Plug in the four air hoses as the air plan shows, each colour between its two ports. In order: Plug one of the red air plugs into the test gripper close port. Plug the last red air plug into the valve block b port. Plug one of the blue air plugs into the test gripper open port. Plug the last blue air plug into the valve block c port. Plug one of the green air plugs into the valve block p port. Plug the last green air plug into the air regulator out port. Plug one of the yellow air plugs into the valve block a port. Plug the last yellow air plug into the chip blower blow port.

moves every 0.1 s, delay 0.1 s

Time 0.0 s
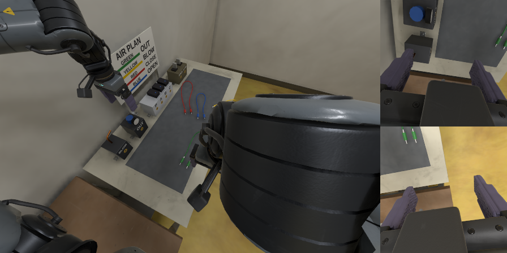C558 R515592270499600500592501460094e574504223 L432600334500600500592500460094e385518277 E524558

hold
R500498500 L500498500
R500494500e500494500 L500494500e500494500
R500488500e500487501 L500488500e500487500
R500482501e500482501 L500482501e500482501
R500478500e500479499 L500478500e500479500
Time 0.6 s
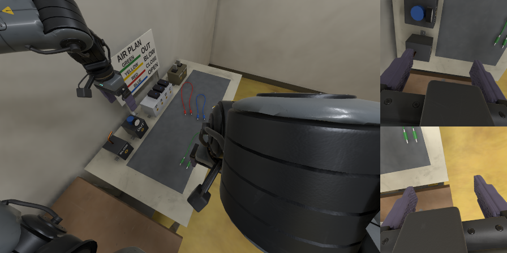C558 R515592270499600500592501460094e574504222 L432600334500600500592500460094e385518276 E524558

R500474500e499477497 L500474500e501477498
R500476500e499478498 L500476500e501478499
R500480500e500480500 L500480500e500480500
R500481500e500481501 L500481500e500480500
R500480500e500480500 L500480500e500480500
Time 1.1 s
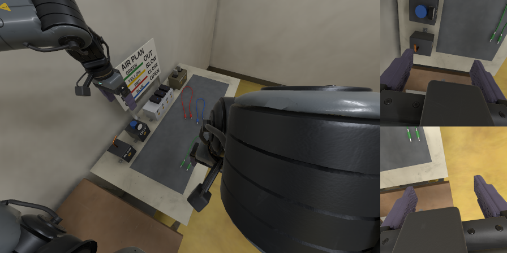C558 R515591270499600500592501460094e574504222 L432598335500600500592500460094e386518276 E524558

R500480500e500480500 L500479500e500480500
R500482500e500481501 L500481500e500481500
R500482500e500481500 L500482500e500481500
R500481499e500480500 L500481500e500481500
R500479500e500480500 L500479500e500480500
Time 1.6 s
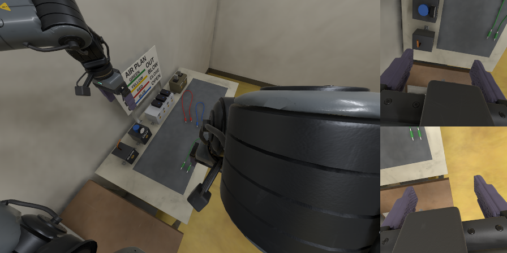C558 R515591270499600500592501460094e574505222 L432598335500600500592500460094e386519276 E524558

R500480500e500480501 L500481500e500480500
R500481500e500480501 L500481500e500480500
R500481500e500480500 L500480499e500480500
R500481500e500481500 L500481500e500481500
R500484500e501482502 L500485500e499483501
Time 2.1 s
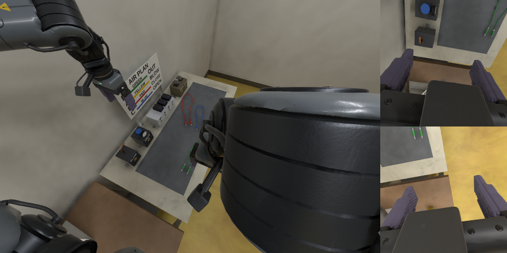C558 R515591270499600500592501460094e574504222 L432598334500600500592500460094e386518276 E524558

R500491500e501487503 L500491500e499487502
R500497500
hold
hold
hold
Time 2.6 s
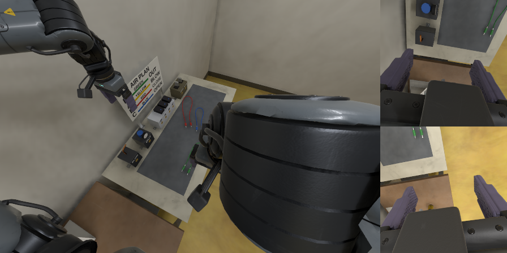C558 R515592270499600500592501460094e574504223 L432600334500600500592500460094e385518277 E524558

hold
R510511498500502500460 L502499490e498495493
R521523495500506500460 L504499478e495492486
R529532492501515499460 L505500469e489496484
R534536492502524499500 L505500465e485501484
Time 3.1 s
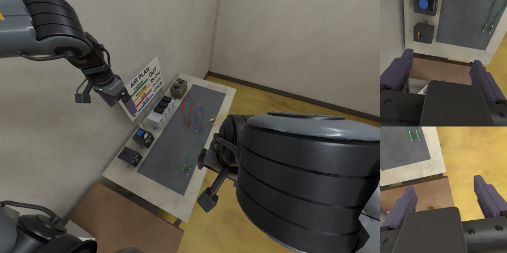C558 R523602268500600501586501450094e581508223 L434600326500600500592500460094e383517272 E524558

R532533492502528499500 L505499463e488497481
R527529493502530498460 L505499464e491495480
R525527493502531497460 L504500469
R526526492501531497500 L504501474
R526526491501531498500 L503500485
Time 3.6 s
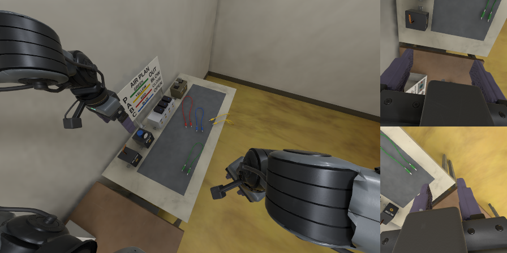C558 R539618264505600503545501411031e592517225 L437600308500600501592500461094e377516263 E524558

R526528490501531498500e513514502
R525528490501531497500
R524526489500531497500
R524526487500531497500
R524527486500531497500
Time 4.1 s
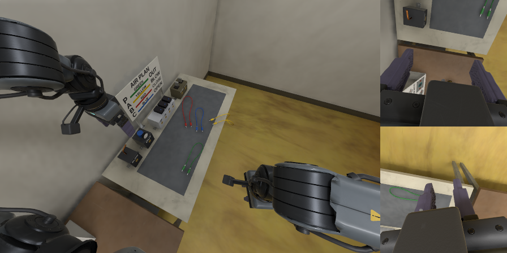C558 R553634258510599499486501401031e600527226 L437600307500600500592500460094e376516263 E524558

R523527485499531497500
R522527484499531498500e513518498
R521527482499531498500e515520496
R520526481498531498500e523531492
R520526481498531498500e523533489
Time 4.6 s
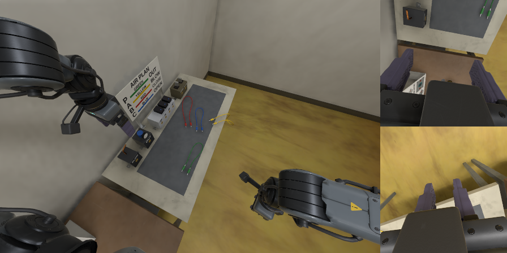C558 R565649249511599490432500427031e610540224 L437600307500600500592500460094e376516263 E524558

R520526479498531498500
R519526479498531498500
R518526480498531498500e519528480
R517525479498531499500e521531472
R517524477498531500500e519529467
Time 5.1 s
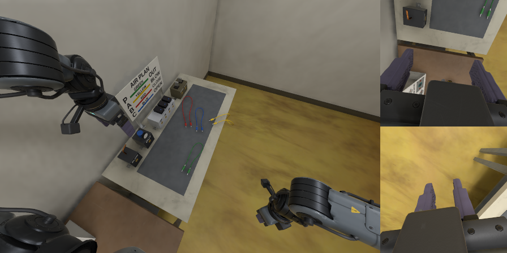C558 R576664238505598480402501479031e621556213 L437600307500600500592500460094e376516263 E524558

R516524476497531500500e518530463
R515525477497531500500e514529463
R513526477498531500500e511526461
R513525477498531500500e508525457 Le500500501
R514523476498531501500e505525453
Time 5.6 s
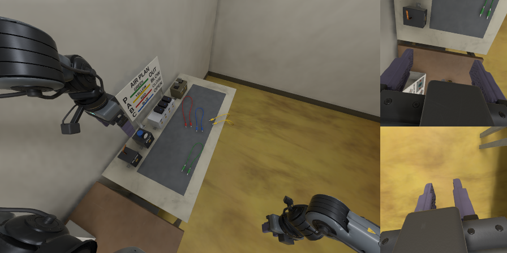C558 R585678225491597476408501539031e629571192 L437600307500600500592500460094e376517263 E524558

R515522476498531501500e502518452
R515522475498531501500e498516453
R515522475498530502500
R516524475499531502500
R516526476499530502500
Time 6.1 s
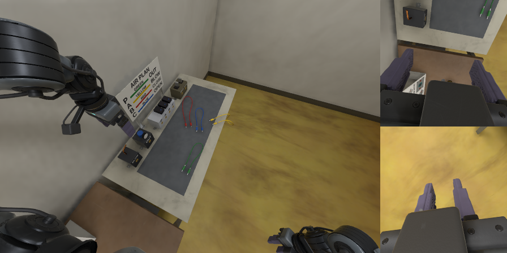C558 R594693209474595484452501588031e628579167 L437601307500600500592500460094e376517263 E524558

R516527473499526502500
R517527472500520501500
R515523474500512501500
R512518480501506500500
R506510489
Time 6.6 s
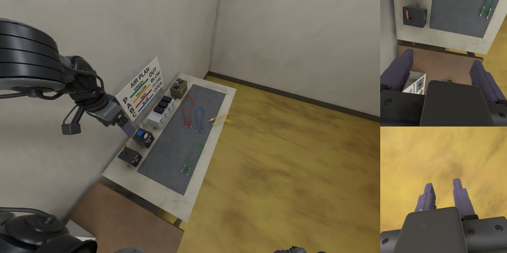C558 R602705197468594492477501597031e626580157 L437600307500600500592500460094e376517263 E524558

hold
R500500501500500500500
hold
hold
B501500504
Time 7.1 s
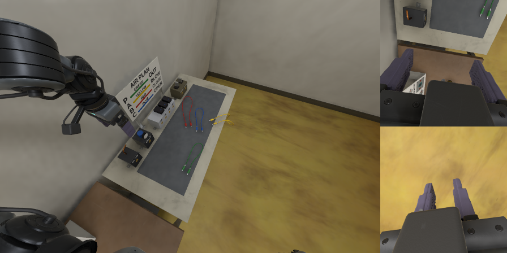C558 R602706196468595492478501597031e626580156 L437600307500600500592500460094e376517263 E524558

B504499510
B507498517
B509498524
B511497531
B513496537
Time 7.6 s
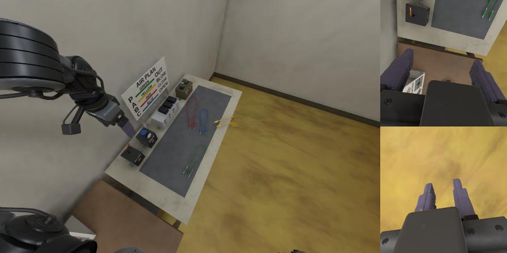C558 R602706196468595492478501597031e626580156 L437600307500600500592500460094e376517263 E524558

B516496543
B519496550
R500500501 B520496555
B522495560
B524495564
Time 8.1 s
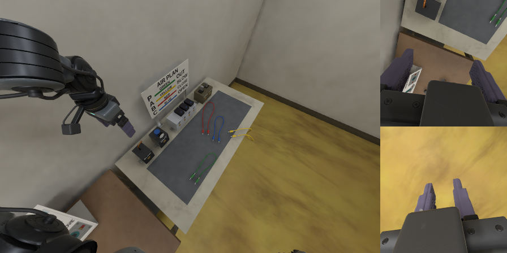C558 R602706196468595492478501597031e626580156 L437600307500600500592500460094e376517263 E524558

B525494568
B526494572
B528494576
B529494578
B529494579
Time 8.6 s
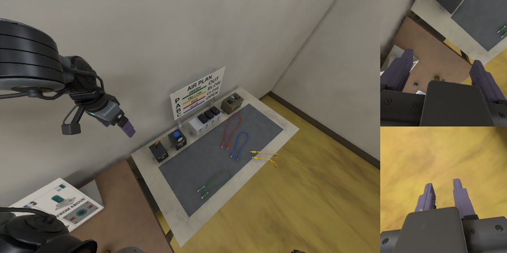C558 R603706196468595492478500597031e625580156 L437600307500600500592500460094e376517263 E524558

L500500500 B530494580
B531494582
B530494582
B530494581
B529494580
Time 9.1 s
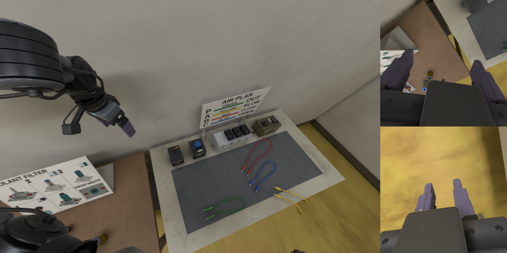C558 R602706196468595492478501597031e626580156 L437601307500600500592500460094e376517263 E524558

B529494578
B528494576
B527495573
B526495570
R499500500 B524495565
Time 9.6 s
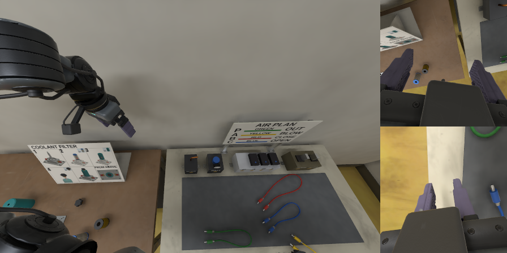C558 R602706196468595492478501597031e626580156 L437600307500600500592500460094e376517263 E524558

B522495561
B520495556
B519495551
B517496545
B514497538
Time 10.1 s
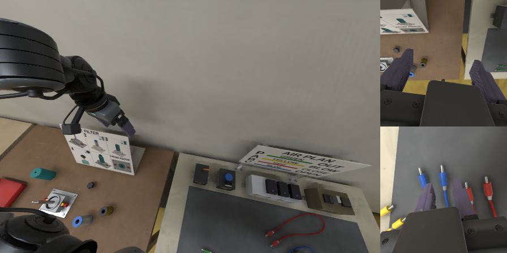C558 R603705196468595492478501597031e625580156 L437601307500600500592500460094e376517263 E524558

B511497532
B509498526
B507498519
B505499512
hold
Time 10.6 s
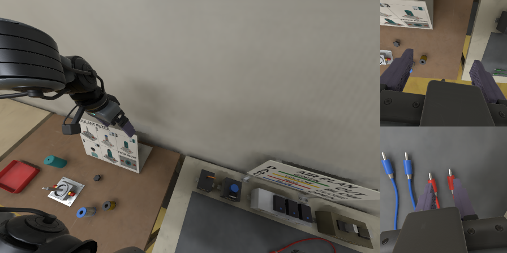C558 R602706196468595492478501597031e625580156 L437600307500600500592500460094e376517263 E524558

hold
hold
hold
hold
hold
E499500
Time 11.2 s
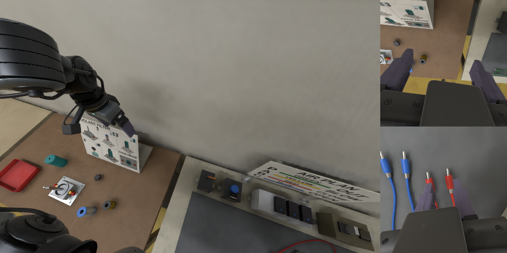C558 R602706196468595492478501597031e626580156 L437600307500600500592500460094e376517263 E524558

E484505
E456513
E423523
E400530
E394531
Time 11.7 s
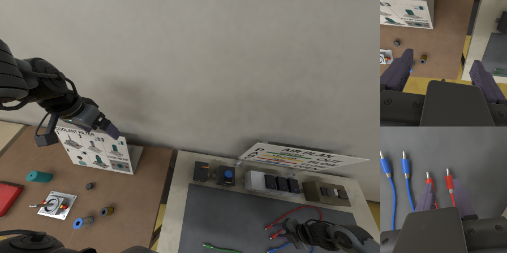C563 R609704226472595484452501588031e641579194 L419599288500600500599500487094e373515230 E508563

E408527
E439518
hold
hold
hold
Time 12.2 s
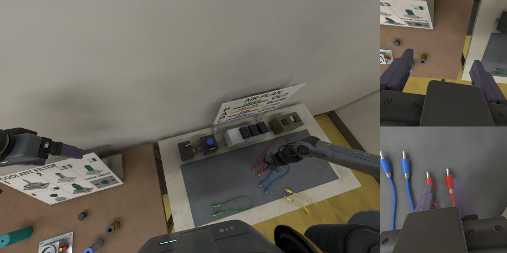C568 R605703263479595476426501567031e647577244 L406598260500600500598500520094e381514190 E489569

hold
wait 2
R499509502
R498517504500499499500
R497520505
R498518504501499500500
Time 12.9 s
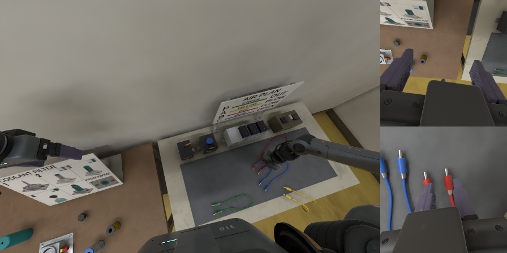C568 R604708265479595475425501566031e644580250 L406598260500600500598500520094e381514190 E489569

R500515501
R500512501
hold
R500501501
hold
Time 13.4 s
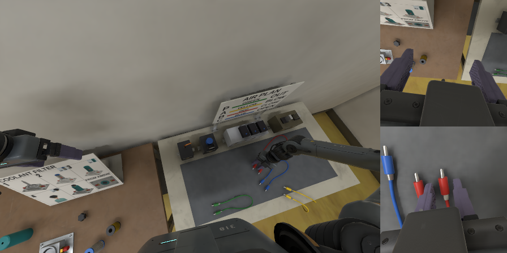C568 R604714266479595476425501566031e642583254 L406598260500600500598500520094e381514190 E489569

hold
hold
R500502500
R500504500
R500505500
R500504500
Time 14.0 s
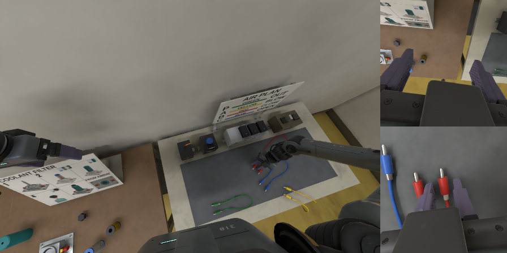C568 R604715266479595476425500566031e642583254 L406598260500600500598500520094e381514190 E489569

R500504500
R500504500
R500500500
hold
hold
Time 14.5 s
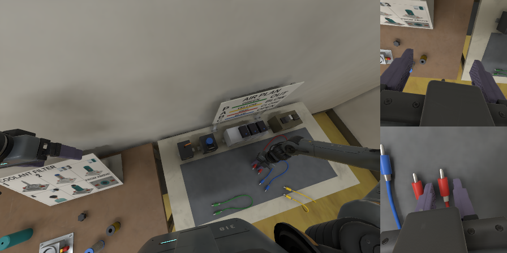C568 R604716266480595476425501566031e642584255 L406598260500600500598500520094e381514190 E489569

hold
hold
hold
R500500500500500500469
hold
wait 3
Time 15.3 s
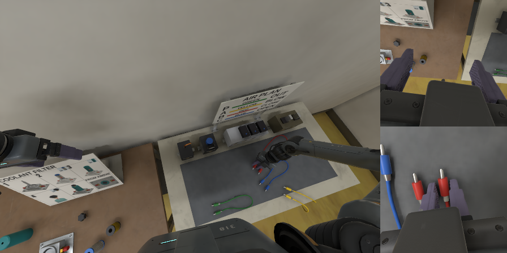C568 R604716266480595476425501566014e642584255 L406598260500600500598500520094e381514190 E489569

hold
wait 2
R500486501500501500500
R503472503500504500500
R516468509500513499500
R526470515500522500500
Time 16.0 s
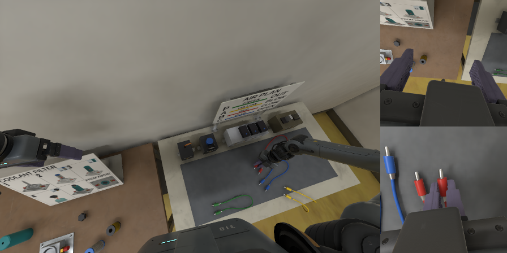C568 R605708267479595477429501570014e646578247 L406598260500600500598500520094e381514190 E489569

R532479518500527500500
R535490519500529499500
R536496520500530499500
R537497520500530500500
R538497520501529499500
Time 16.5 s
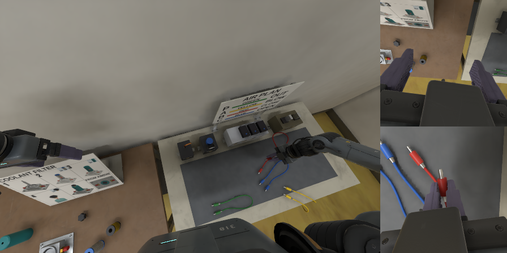C568 R624700277471595491475501597014e649574236 L406598260500600500598500520094e381514190 E489569

R538497521501530499500
R538497520500530499500
R538497520500530499500
R538497521500529499500
R537497520500529499500
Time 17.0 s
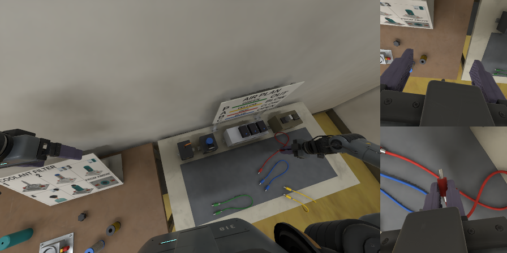C568 R645698289472596508532501595014e649573235 L406598260500600500598500520094e381514190 E489569

R536497520500530499500
R536498519500530499500
R537499519500530500500
R537500520500530500500
R535504523500529499500
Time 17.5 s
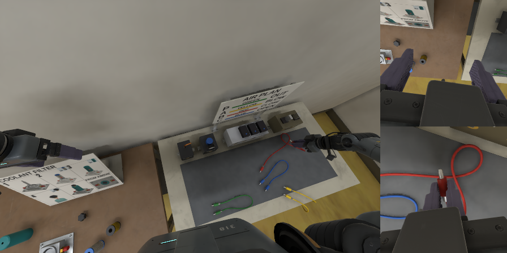C568 R666697300481596521579502562014e648575240 L406598260500600500598500520094e381514190 E489569

R531508527500526499500
R519514528500519499500
R507517526500512499500
R499517521
R497514516
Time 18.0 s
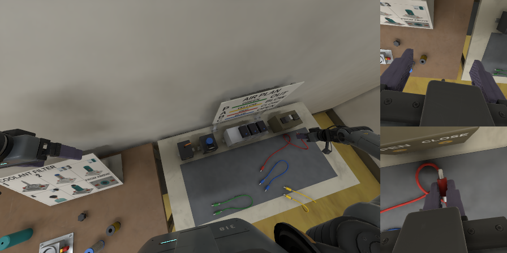C568 R676703314491596526596501529014e642585254 L406598260500600500598500520094e381514190 E489569

R498508509500500500500
R499503503
hold
hold
hold
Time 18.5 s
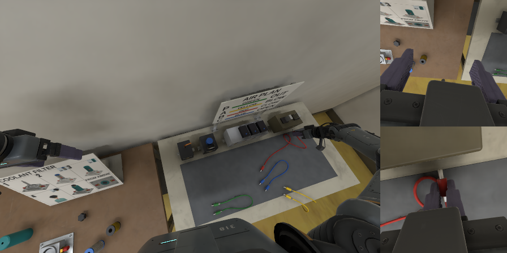C568 R675706317491596526596501529014e640588256 L406598260500600500598500520094e381514190 E489569

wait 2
R501500502
R502499505
R503499506
R503500506
R502501505
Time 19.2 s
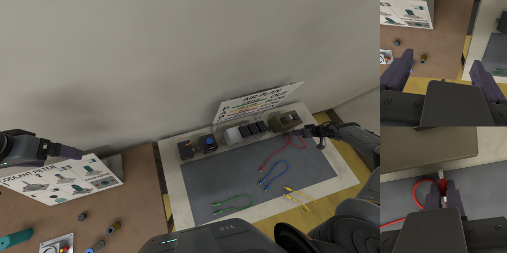C568 R676706319491596526596501529014e638590258 L406598260500600500598500520094e381514190 E489569

R501500505500500499500
R500499506
R499500506
R498501506
R499500506
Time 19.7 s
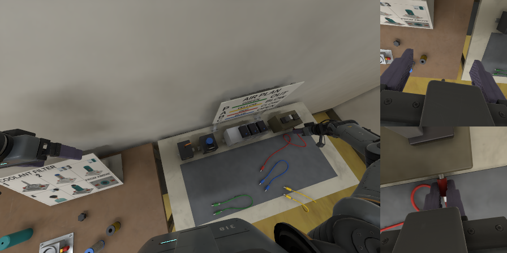C568 R676706322492596526596500529014e637591260 L406598260500600500598500520094e381514190 E489569

R499500507
R499500508
R498500508
R498500509
R498500510
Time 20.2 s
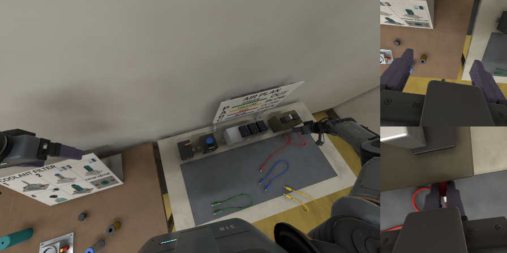C568 R676706324491596525596501530014e636592262 L406598260500600500598500520094e381514190 E489569

R497500512
R497500513
R497500513
R500500502501500500500
hold
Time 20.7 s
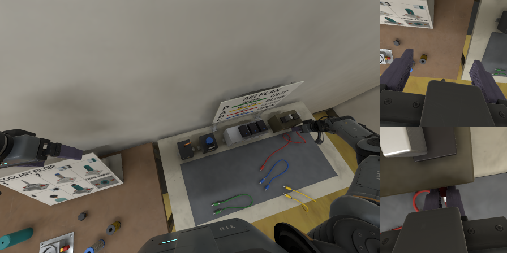C568 R675706325491597525596501529014e635592263 L406598260500600500598500520094e381514190 E489569

hold
hold
hold
hold
R500500501
R501500499
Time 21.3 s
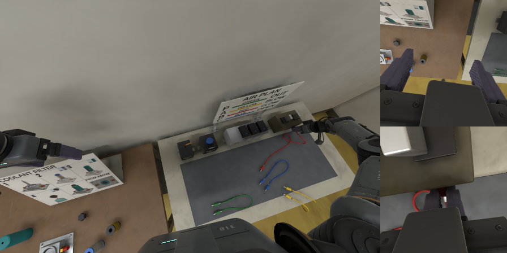C568 R676706325491596525596501530014e635592262 L406598260500600500598500520094e381514190 E489569

hold
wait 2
R501500498
R502500497
hold
hold
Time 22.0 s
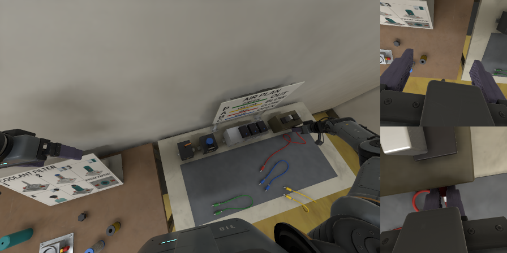C568 R676706325491596526596501530014e636592261 L406598260500600500598500520094e381514190 E489569

R500500499500500500500
hold
hold
hold
R500500500
hold
hold
hold
R500500499500500500518
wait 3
